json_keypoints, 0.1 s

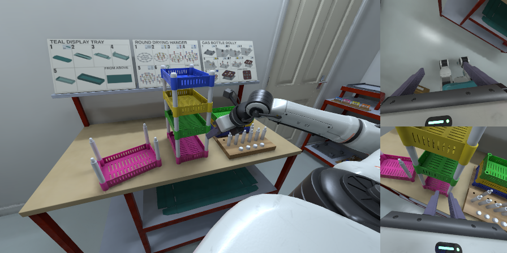R 373 -523 198, 63 -21 -75, -31 -95 0, 30. L 281 117 232, 0 0 -100, 0 -100 0, 128. Base. Head -51 30. Camera 127 -70 530, 55 -67 -50, -77 -63 0
{"right": {"points": [298.1, -498.3, 288.2, 381.4, -499.1, 198.2, 365.6, -546.7, 198.0]}, "left": {"points": [281.4, 117.3, 352.3, 281.4, 43.1, 232.4, 281.4, 191.1, 232.2]}, "base": [0.0, 0.0, 0.000], "head": [-0.884, 0.523]}

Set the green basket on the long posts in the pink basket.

{"right": {"points": [280.7, -547.8, 281.8, 365.9, -552.1, 193.8, 348.9, -599.3, 193.9]}, "left": {"points": [281.3, 117.3, 351.9, 281.3, 43.2, 231.9, 281.3, 191.2, 231.8]}, "base": [0.2, 0.0, 0.000]}
